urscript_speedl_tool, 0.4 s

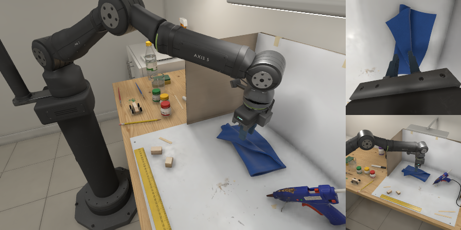R 202 398 452, 2 98 19, 80 -13 58, 27. Camera 472, -4 57 82, 100 6 0

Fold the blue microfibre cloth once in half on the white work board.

speedl(in_tool([0.120, -0.011, 0.027, 0.25, 0.56, -0.46]), a=5)
rq_move(189)
